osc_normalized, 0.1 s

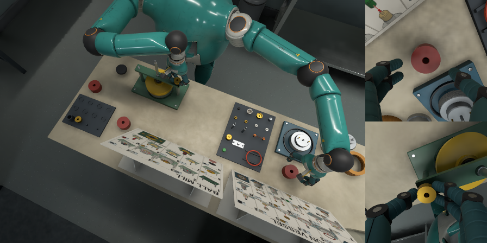R 335 68 147, 0 -1 -100, -31 -95 1, 20, tips 0 -20 145, 12 17 147, -12 18 146. L 480 660 66, 0 0 -100, -59 -81 0, 73, tips 0 45 145, 12 -45 146, -12 -45 146. Base. Camera 756 271 917, -31 -13 -94, -39 92 0

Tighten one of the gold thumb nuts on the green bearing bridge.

[0.000, 0.000, 0.000, -0.001, 0.000, -0.235, 0.91, 0.000, 0.000, 0.000, 0.000, 0.000, 0.000, 0.000, 0.000, 0.000, 0.000, 0.000, 0.000, 0.000, 0.000, 0.000, -0.17, 0.000, 0.000, 0.000, 0.000, 0.000, 0.000, 0.000, 0.000, 0.000, 0.000, 0.000, 0.000]
